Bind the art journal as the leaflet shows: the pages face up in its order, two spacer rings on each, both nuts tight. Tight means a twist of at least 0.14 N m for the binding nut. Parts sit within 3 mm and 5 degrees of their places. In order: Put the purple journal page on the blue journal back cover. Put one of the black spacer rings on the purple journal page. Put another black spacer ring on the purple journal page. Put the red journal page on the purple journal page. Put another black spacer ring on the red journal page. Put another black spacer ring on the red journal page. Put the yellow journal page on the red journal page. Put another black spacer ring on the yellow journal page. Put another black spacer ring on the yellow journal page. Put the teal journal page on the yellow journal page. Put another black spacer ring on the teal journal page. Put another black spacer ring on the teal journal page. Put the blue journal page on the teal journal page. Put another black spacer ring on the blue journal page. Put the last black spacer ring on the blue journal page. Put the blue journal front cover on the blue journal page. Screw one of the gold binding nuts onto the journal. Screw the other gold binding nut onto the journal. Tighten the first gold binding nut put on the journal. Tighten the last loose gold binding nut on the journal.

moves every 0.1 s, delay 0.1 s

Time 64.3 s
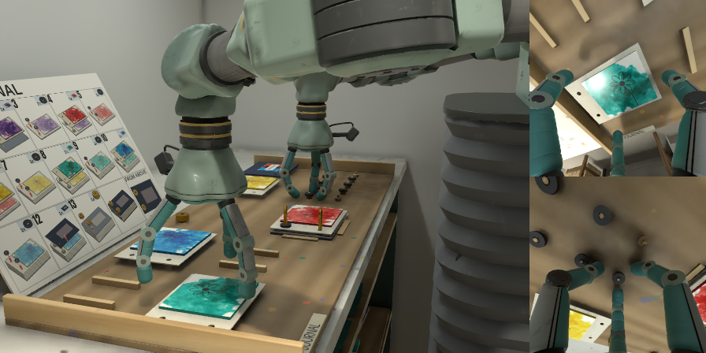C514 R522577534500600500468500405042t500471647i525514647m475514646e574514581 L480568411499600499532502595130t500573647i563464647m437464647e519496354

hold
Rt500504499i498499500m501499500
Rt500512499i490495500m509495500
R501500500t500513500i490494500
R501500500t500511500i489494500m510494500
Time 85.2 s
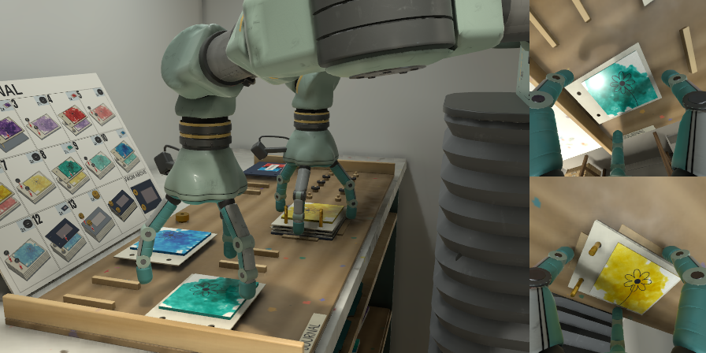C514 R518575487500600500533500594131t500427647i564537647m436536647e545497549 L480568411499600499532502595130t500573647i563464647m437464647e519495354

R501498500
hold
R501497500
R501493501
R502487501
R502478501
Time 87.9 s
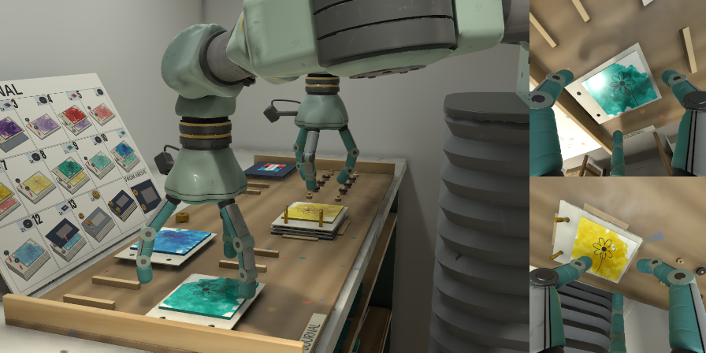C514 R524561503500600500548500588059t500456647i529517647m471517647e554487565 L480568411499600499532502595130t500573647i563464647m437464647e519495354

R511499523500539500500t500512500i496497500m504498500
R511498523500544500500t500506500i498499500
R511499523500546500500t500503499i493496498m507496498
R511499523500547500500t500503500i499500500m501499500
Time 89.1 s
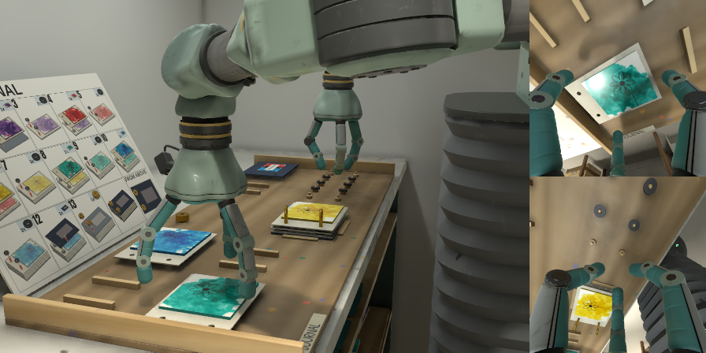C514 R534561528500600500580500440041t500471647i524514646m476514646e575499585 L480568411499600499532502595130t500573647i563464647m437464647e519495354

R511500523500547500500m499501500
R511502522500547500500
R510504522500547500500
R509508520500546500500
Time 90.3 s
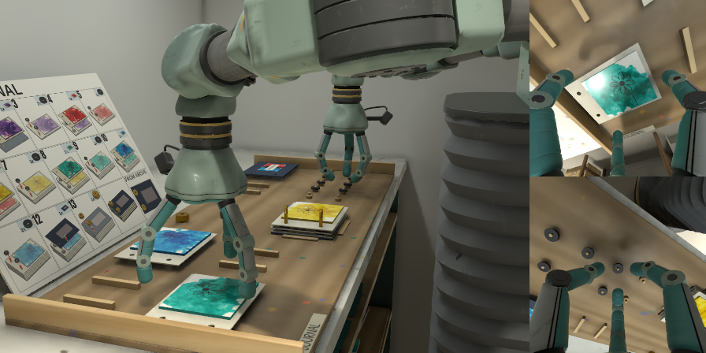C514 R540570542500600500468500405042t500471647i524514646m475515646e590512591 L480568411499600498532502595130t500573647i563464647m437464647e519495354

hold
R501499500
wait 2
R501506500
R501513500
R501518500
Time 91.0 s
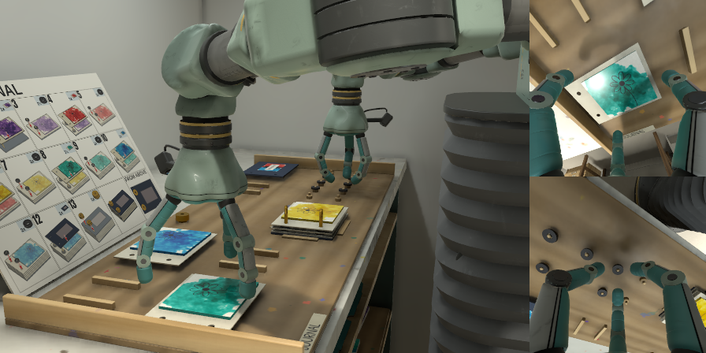C514 R540572542500600500468500405042t500471647i524514646m475515646e591513591 L480568411499600499532502595130t500573647i563464647m437464647e519495354

R501516500
R501510500
R501504500
hold
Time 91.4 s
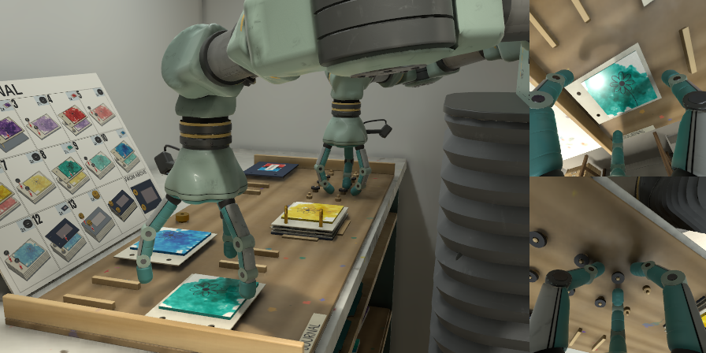C514 R540577542500600500468500405042t500471647i524514646m475515646e591516591 L480568411499600498532502595130t500573647i563464647m437464647e519495354

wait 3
Rt500508500i494496500m506496500
Rt500512500i490494500m510494500
Rt500513500i490494500m510494500
Rt500504499i498499499m503498499
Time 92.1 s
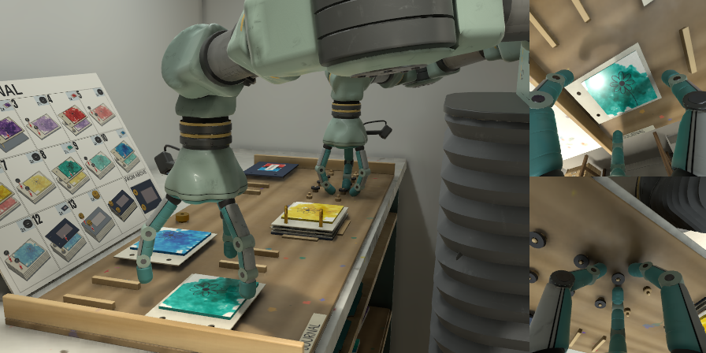C514 R540577542500600500468500405027t500479647i518510647m481511647e591516591 L480568411499600498532502595130t500573647i563464647m437464647e519495354

Rt500505498i494497498m506497498
Rt500507498i492496497m507496497
Rt500506498
hold
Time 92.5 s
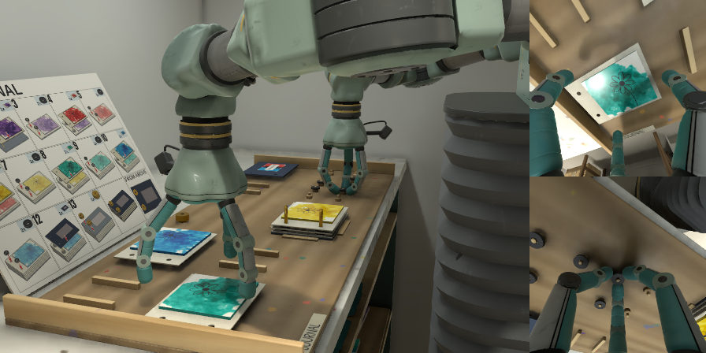C514 R540577542500600500468500405015t500485646i513507646m486508645e591516591 L480568411499600498532502595130t500573647i563464647m437464647e519495354

hold
R501493500m506497497
R501484500
R499471496
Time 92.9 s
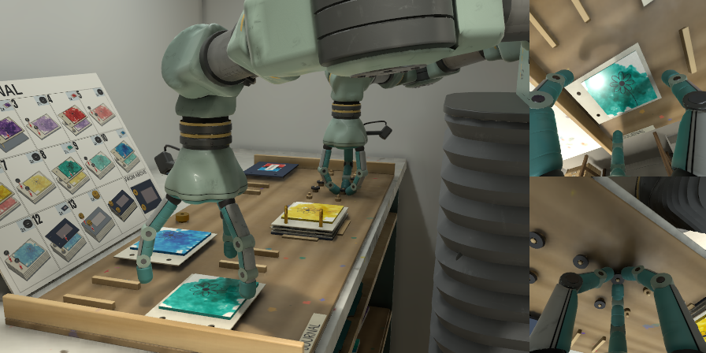C514 R540576542500600500468500405015t500485646i513507646m486508646e591515591 L480568411499600498532502595130t500573647i563464647m437464647e519495354

R496460490
R488461476
R480470462
R475484450
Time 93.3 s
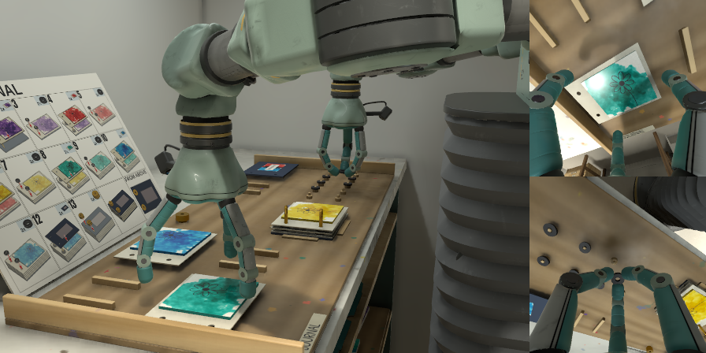C514 R538564537500600500468500405014t500485646i513507646m486508645e582509588 L481568411499600498532502595130t500573647i563464647m437464647e519495354

R472492445
R472497444
R471498443
R472499443
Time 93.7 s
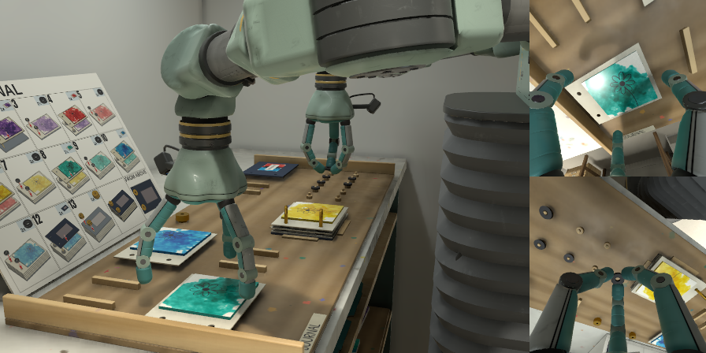C514 R527561517501600500468500405014t500485646i513507646m487508645e564510573 L480568411500600498532502595130t500573647i563464647m437464647e519495354

R472499443
R473499444
R473499445
R474501448500500501500
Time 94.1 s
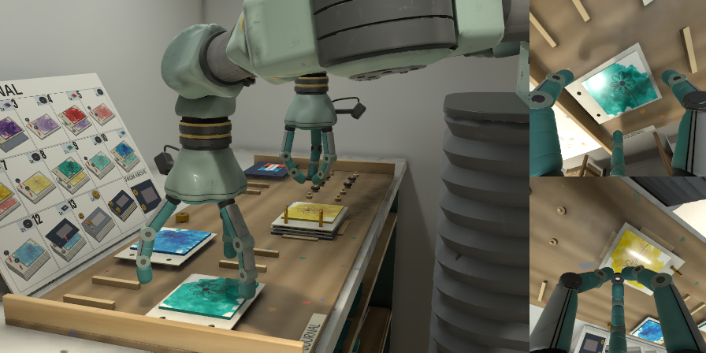C514 R516561496501600500468500405014t500485646i513507646m487508645e549510555 L480568411499600499532502595130t500573647i563464647m437464647e519495354

R476503452i494498497m505496498
R483508465
R490511478
R496510491
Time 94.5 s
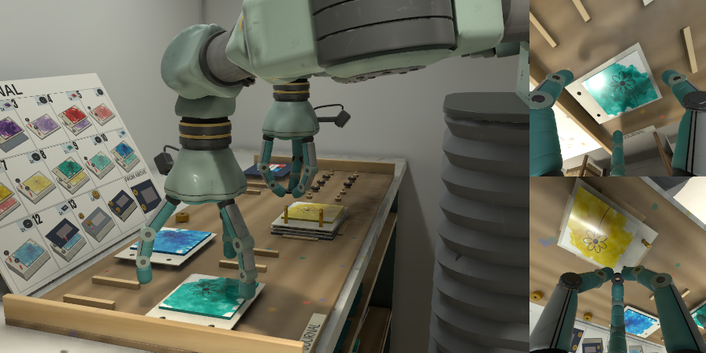C514 R508564480501600501468501405014t500485646i512507645m486508646e543511540 L480568411499600499532502595130t500573647i563464647m437464647e519495354

hold
hold
hold
hold
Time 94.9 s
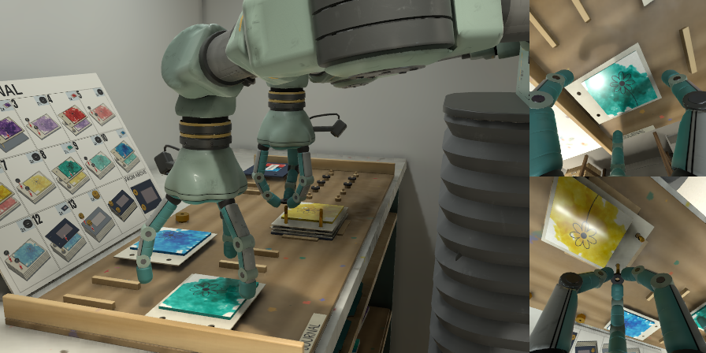C514 R507566479500600500468500405014t500485646i512507645m486508646e543512539 L480568411499600499532502595130t500573647i563464647m437464647e518495354

R502501500i496499498m506497497
R503503500
R503503500
R502502501
R501501500
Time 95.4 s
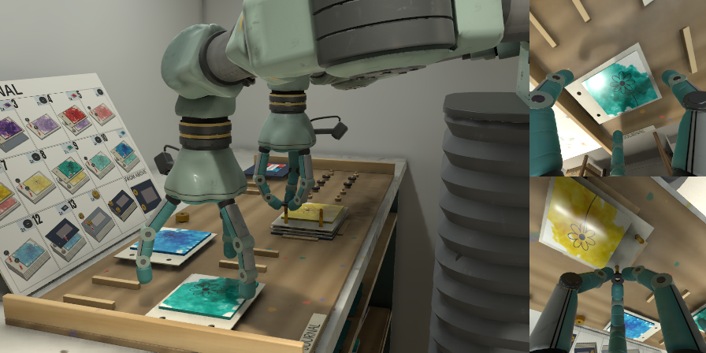C514 R507567479500600500468500405015t500485646i512508645m486508646e543513539 L480568411499600499532502595130t500573647i563464647m437464647e519495354

R502500500
R502500500
hold
R501500501
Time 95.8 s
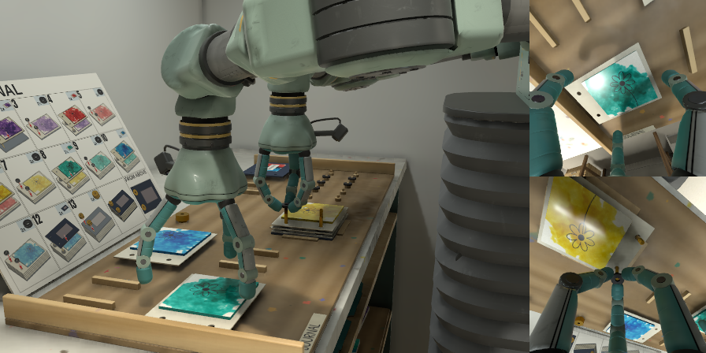C514 R507568479500600500468500405014t500485646i512508645m486508646e543513539 L480568411499600499532502595130t500573647i563464647m437464647e519495354

hold
hold
hold
R501504500
R501507500
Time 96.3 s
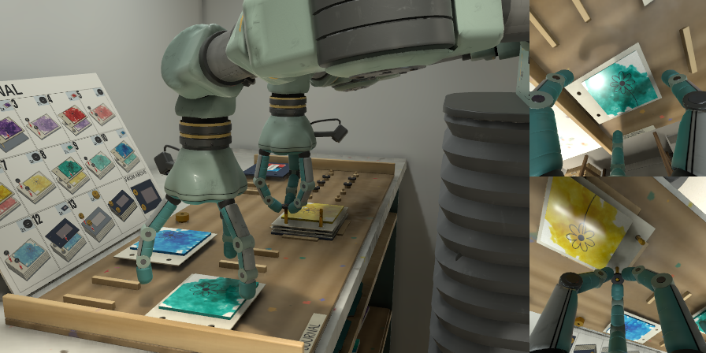C514 R507568479500600500468500405015t500485646i512508645m486508646e543514539 L480568411499600499532502595130t500573647i563464647m437464647e519495354

R501507501
R501504501
R502502500
R503501499i496498498m507497497
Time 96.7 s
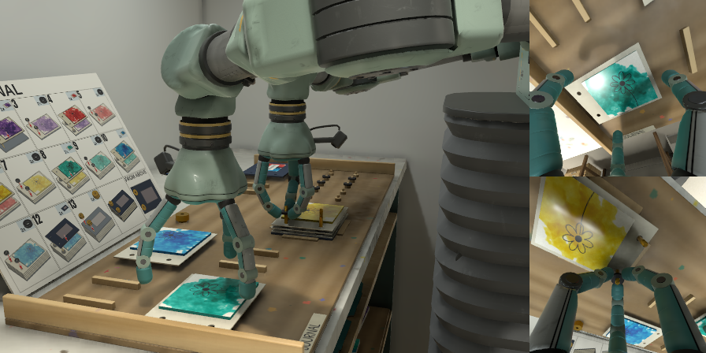C514 R507571479500600500468500405015t500485646i512508645m486508646e544515539 L480568411499600499532502595130t500573647i563464647m437464647e519495354

R503500500
R502500502
R500500502
R500500500
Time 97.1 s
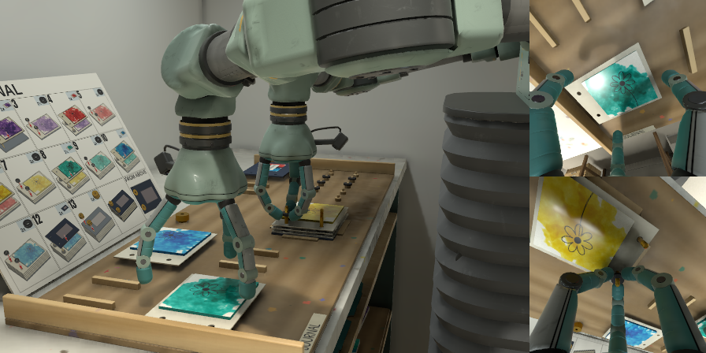C514 R507571479500600500468500405014t500485646i513507645m487508646e544516539 L480568411499600499532502595130t500573647i563464647m437464647e519495354

R501501499
R502502500
R502502501
hold
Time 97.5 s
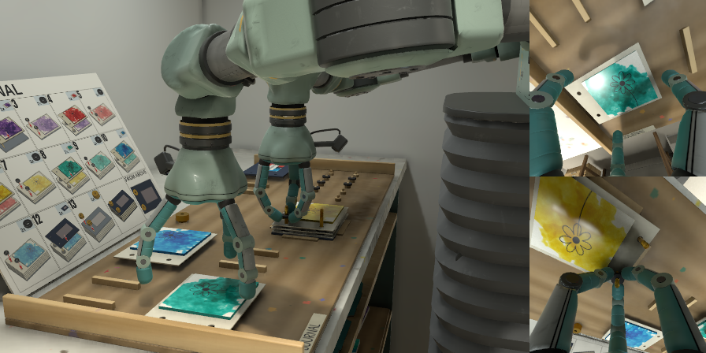C514 R507572478500600500468500405014t500485646i513507645m487508646e544516539 L480568411499600499532502595130t500573647i563464647m437464647e519495354

hold
hold
Rt500502499i497499499m505497497
R501498501t500501500i499500500m502499499
Rt500499500i501500500m499500500
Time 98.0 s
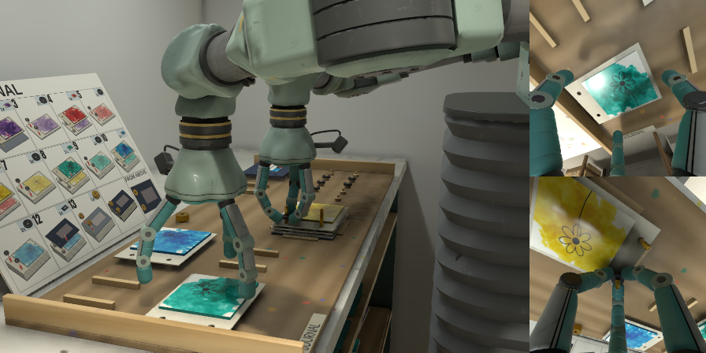C514 R507572479500600500468500405015t500485646i513507646m487508646e544517539 L480568411499600499532502595130t500573647i563464647m437464647e519495354

Rt500498500i502501500m498501500
Rt500497500i503502500m497502500
Rt500495500i504502500m496502500
Rt500487500i509506500m491505500
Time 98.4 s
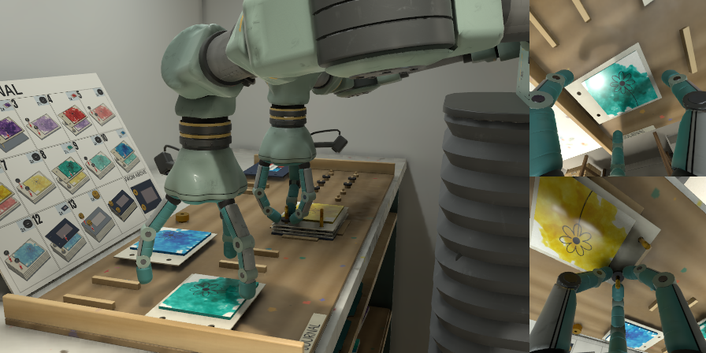C514 R507572479500600500468500405021t500482645i516509646m484510646e544516539 L480568411499600499532502595130t500573647i563464647m437464647e519495354

Rt500485501i508505501m492504501
hold
Rt500493501i503502501m497502501
Rt500500501
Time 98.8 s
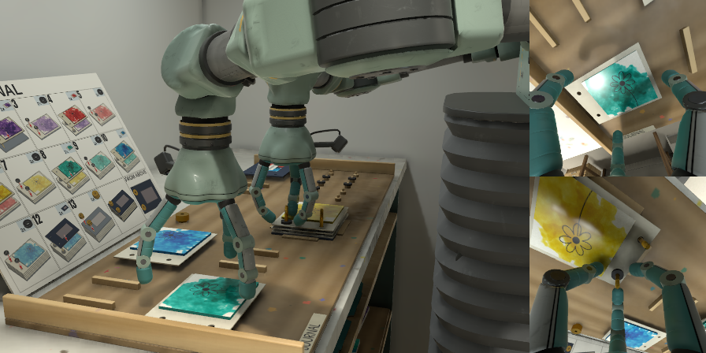C514 R507572479500600500468500405042t500468646i524513647m476514647e544516539 L480568411499600499532502595130t500573647i563464647m437464647e519495354

Ri501501500
R501497501t500502500m499500500
R501491501t500502500
R502483503
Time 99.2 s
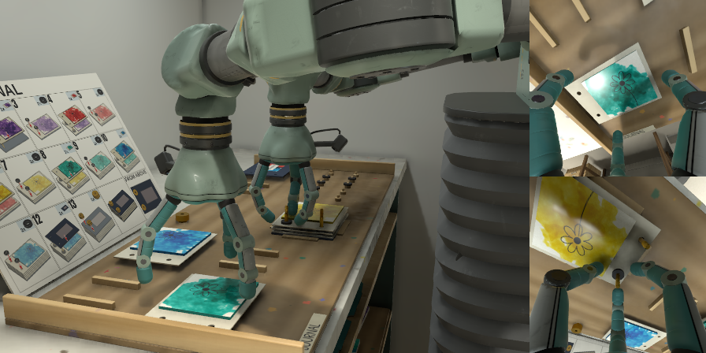C514 R507571479500600500468500405042t500470647i525514647m475514647e544516539 L480568411499600499532502595130t500573647i563464647m437464647e519495354

R505474513
R509470526
R513477541
R515487552
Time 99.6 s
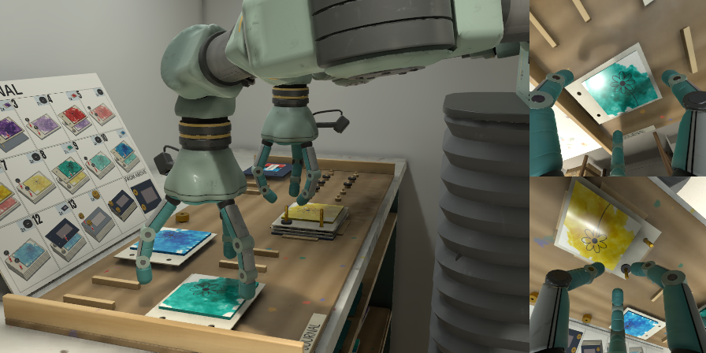C514 R510562486500600500468500405042t500471647i525514647m475514647e546510547 L480568411499600499532501595130t500573647i563464647m437464647e519495354

R516496558
R517498560e529501547
R517499559
R518499559
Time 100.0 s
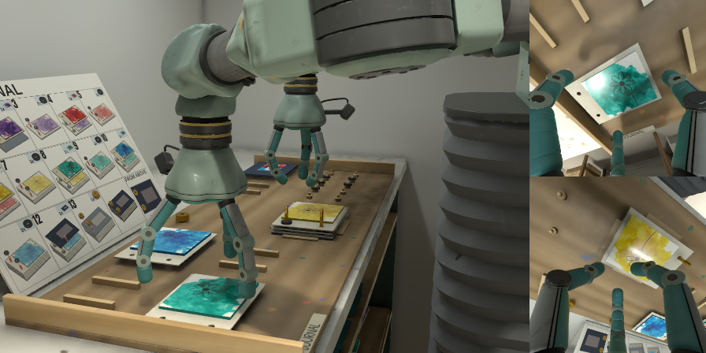C514 R515562508500600500468500405042t500471647i525514647m475514647e556510565 L480568411499600499532502595130t500573647i563464647m437464647e519496354

R518498560
R518499560
R517500560
R517501559
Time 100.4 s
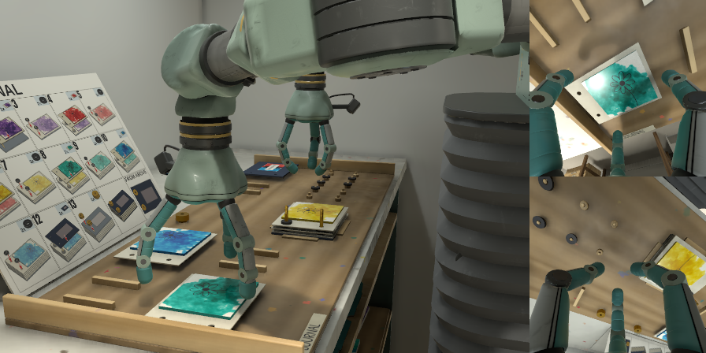C514 R521562529500600500468500405042t500471647i525514647m475514647e570508580 L480568411499600499532502595130t500573647i563464647m437464647e519496354

R515509553
R513517543
R509523527
R505521513
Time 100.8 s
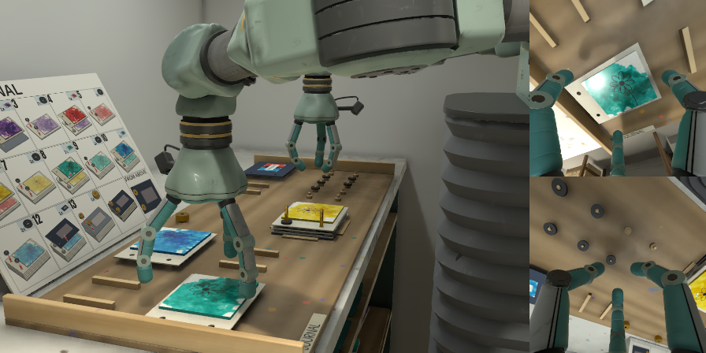C514 R526567545500600500468500405042t500471647i525514647m475514647e582509588 L480568411499600499532502595130t500573647i563464647m437464647e519496354

R502514503
hold
hold
hold
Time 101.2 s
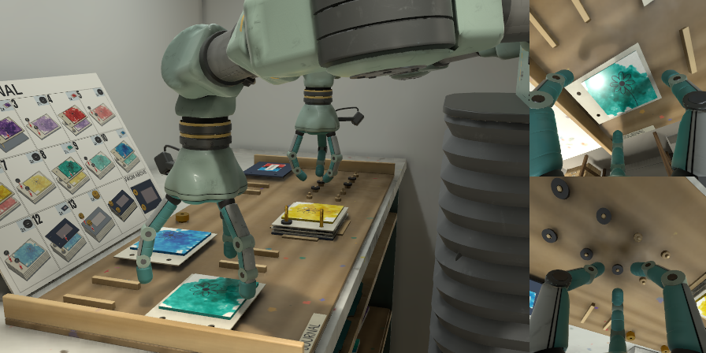C514 R526571546500600500468500405042t500471647i525514647m475514647e583511588 L480568411500600498532502595130t500573647i563464647m437464647e519496354

R501506500
R501512500
R501517500
R500516500
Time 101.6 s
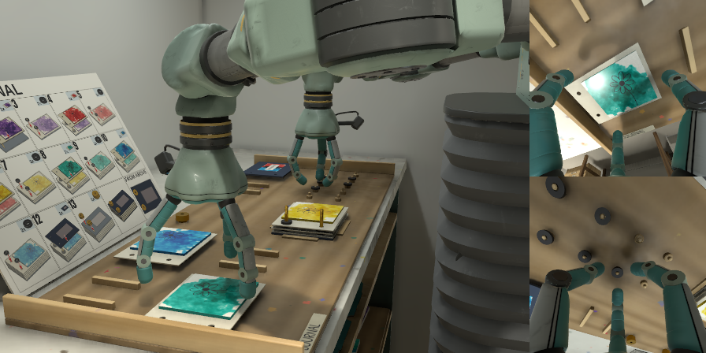C514 R526574546500600500468500405042t500471647i525514647m475514647e583514587 L480568411499600498532502595130t500573647i563464647m437464647e519496354

R501511500
R501504500
hold
hold
hold
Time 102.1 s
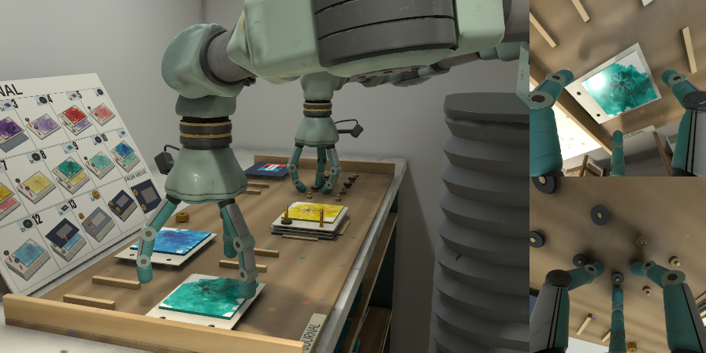C514 R526577546500600500468500405042t500471647i525514647m475514647e583515587 L480568411499600499532502595130t500573647i563464647m437464647e519496354

Rt500509500i493496500m507496500
Rt500512500i490494500m510494500
Rt500513500i489494500m511494500
Rt500502499i498499499m503499499
Rt500505498i493496497m507496497
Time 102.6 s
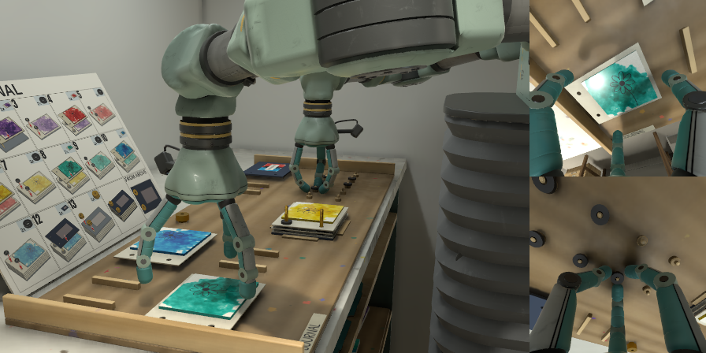C514 R526577546500600500468500405020t500483647i516509647m484509647e583515587 L480568411499600499532502595130t500573647i563464647m437464647e519496354

Rt500506497i492496496m508495496
Rt500507498
Ri495497498m505497498
R501494500
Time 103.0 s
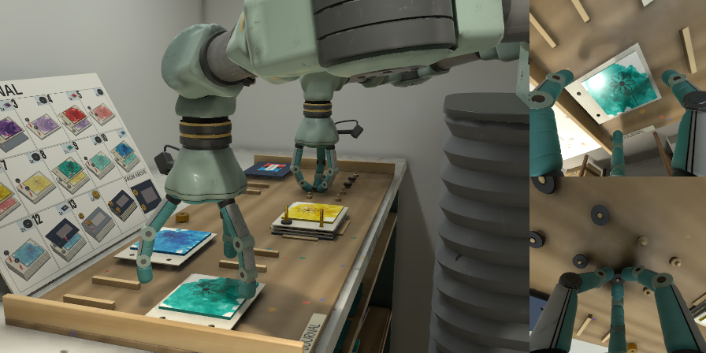C514 R526577546500600500468500405014t500485646i512507645m487507645e584515587 L480568411499600498532502595130t500573647i563464647m437464647e519496354

R501487500
R501475497
R501462492m506497498
R500460478
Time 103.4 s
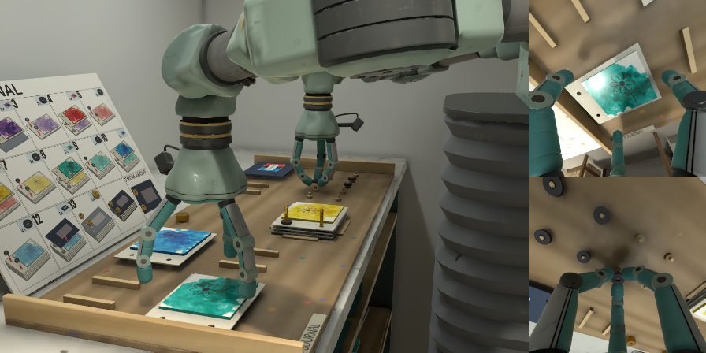C514 R526570545500600500468500405014t500485646i513507645m486508646e583511588 L480568411499600498532502595130t500573647i563464647m437464647e519496354

R498468459
R497481445
R497491437
R497497436
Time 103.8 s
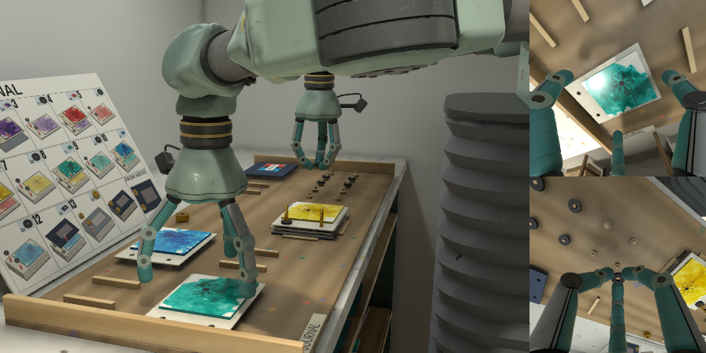C514 R525562528500600500468500405014t500485646i513507645m487508646e571508581 L480568411499600498532502595130t500573647i563464647m437464647e519496354

R499499436
R499499436
R499498437
R497498437
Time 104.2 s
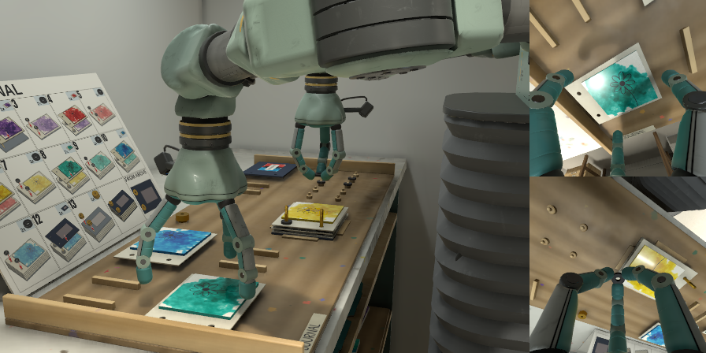C514 R524562505500600501468501405014t500485646i513507645m487508646e557511566 L480568411499600498532502595130t500573647i563464647m437464647e519496354

R497498437
R497500438
R498503442
R499507453
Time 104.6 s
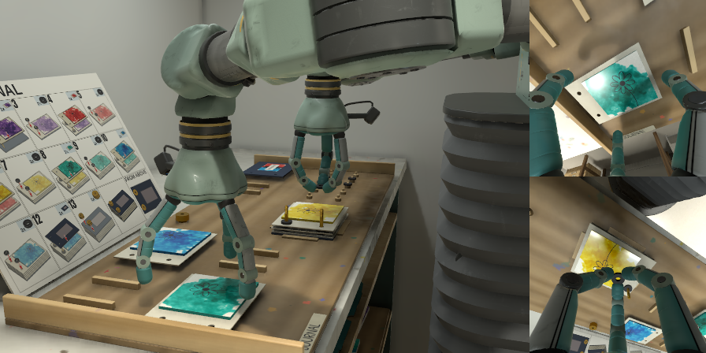C514 R522562482500600501468501405014t500485646i513507645m487508646e546512547 L480568411499600499532502595130t500573647i563464647m437464647e519496354

R500511469
R501510485
R501506495i494498498m506497497
hold
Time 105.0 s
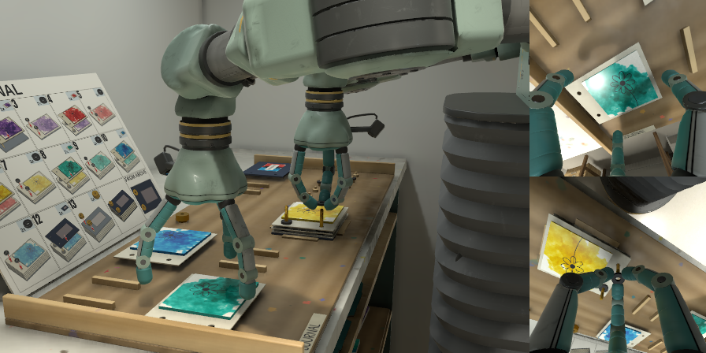C514 R521566474500600500468501405014t500485646i513507645m487508646e544515540 L480568411499600499532502595130t500573647i563464647m437464647e518495354

hold
hold
R501501501 L502503500
R501503502 L502508500
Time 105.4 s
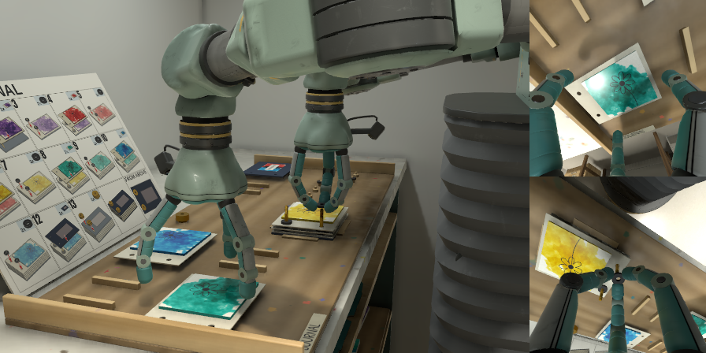C514 R521566474500600500468500405014t500485646i513508646m487508646e544516540 L480569411499600499532502595130t500573647i563464647m437464647e519496354

L502515500
R501502502 L502518500
L501516500
R502501500 L502512500
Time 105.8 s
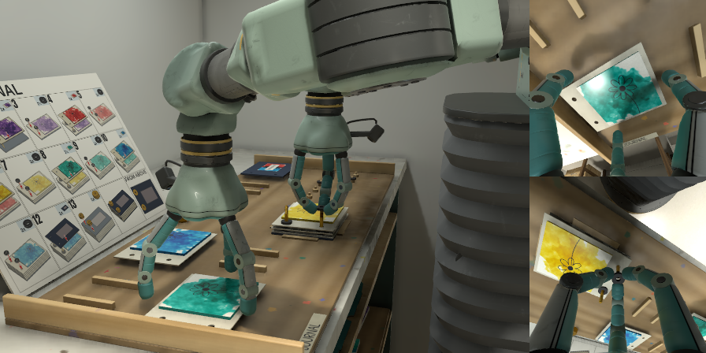C514 R521567474500600500468500405014t500485646i513508646m487508646e544516540 L481575411500600498532502595130t500573647i563464647m437464647e518499354

L501506500
R503500501
hold
R502500501
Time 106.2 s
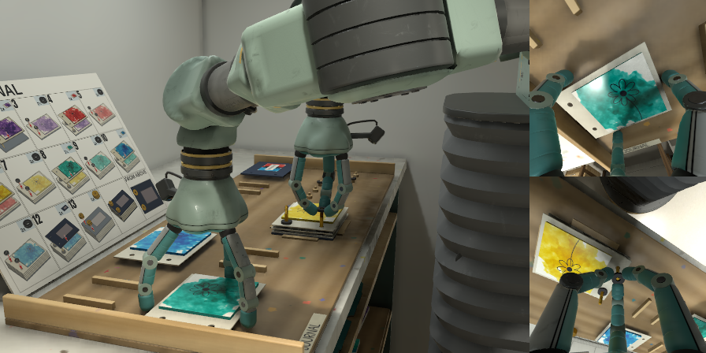C514 R522568474500600500468500405014t500485646i513508646m487508646e544517540 L481577410499600499532502595130t500573647i563464647m437464647e518500354

R501499500
hold
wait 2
R501503501 L501499501
R501507501
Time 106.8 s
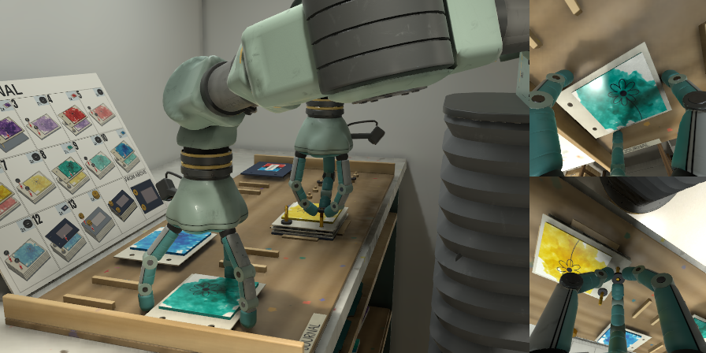C514 R522568474500600500468500405014t500485646i513508646m487508646e544517540 L481577410499600499532502595130t500573647i563464647m437464647e518500354

R501507501t500503499m507497496
R500504501
R501501500
R502500499
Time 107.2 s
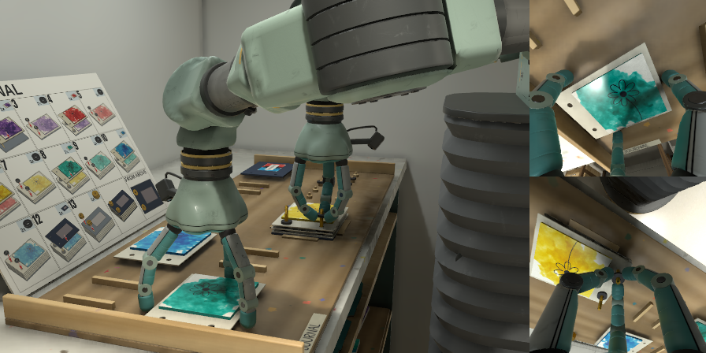C514 R521570474500600500468500405014t500485646i513508646m487508645e545519540 L480577411499600499532502595130t500573647i563464647m437464647e518500354

R503500500
R502500502m506498497
R500501502
R500501500
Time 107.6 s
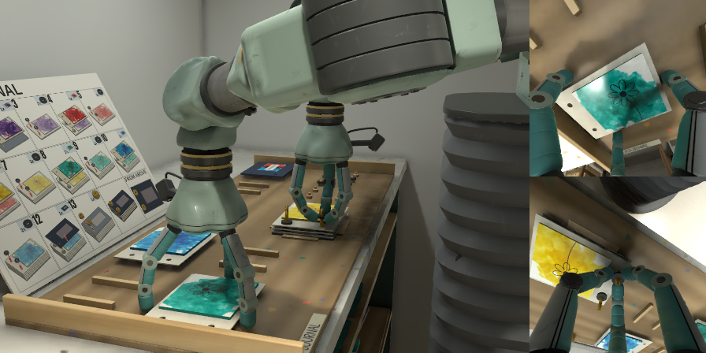C514 R522571474500600500468500405014t500485646i513508646m487508645e545519540 L480577411499600499532502595130t500573647i563464647m437464647e518500354

R500502500
R502503500
R502502501
hold
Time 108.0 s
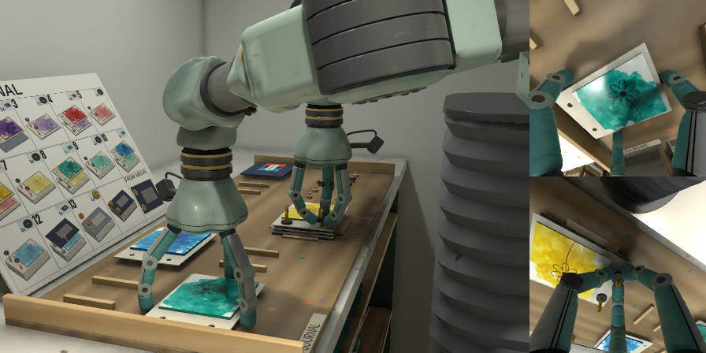C514 R522572474500600500468500405014t500485646i513508646m487508645e545520540 L480577411499600499532502595130t500573647i563464647m437464647e518500354

hold
hold
Rt500502499i496499498m503498499 Lt500494500i495503500m505503500
R501498501t500501500i499500500m501500500 Lt500488500i490506500m510506500
Rt500499500i501501500m499501500 Li490506500m510506500
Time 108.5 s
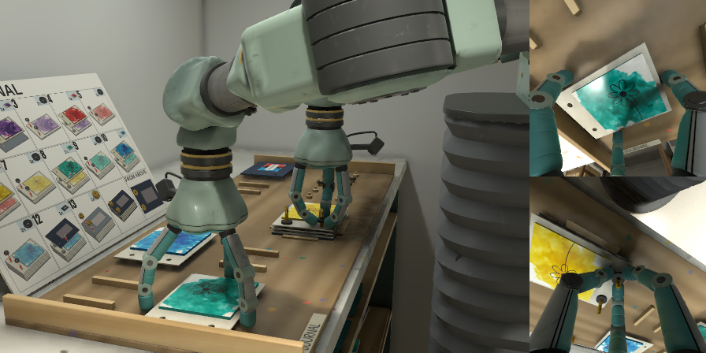C514 R522572474500600500468500405015t500485646i513508646m487508646e545520540 L480577411499600499532502595124t500570647i561465647m439465647e518500354

R501497501t500497500i502501500m498501500 Lt500497500i499500500m500499500
R501490500t500496500i503502500m497502500 Lt500502500i495502501m505502501
R501483500t500492500i506503500m494503500 Lt500497501i488506502m512506502
R501478500t500489500i509505500m491505500 Lt500493501i484509502m517509502
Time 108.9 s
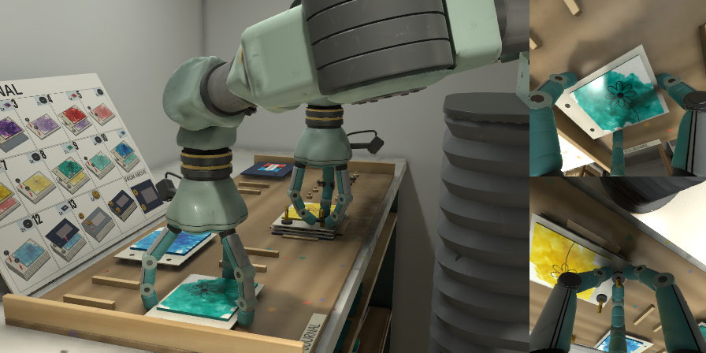C514 R522571474500600500468500405021t500482646i516509646m484510646e545518540 L480577411499600499532502595118t500566647i559467647m441467647e518500354

R502479500i508504500 Lt500492501i484507502
R502485501m495503501 Lm516506501
Rm497501501
Li484505501
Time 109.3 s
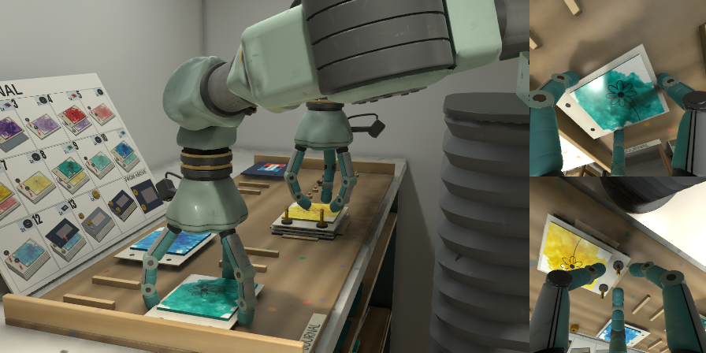C514 R522564474500600500468500405040t500472646i524514646m476514646e544514540 L480577411499600499532502595115t500565648i558469647m442469647e518500354

hold
hold
R503494508 L502492501
R504491519 L502483501
R506491537 L503469505m516505501
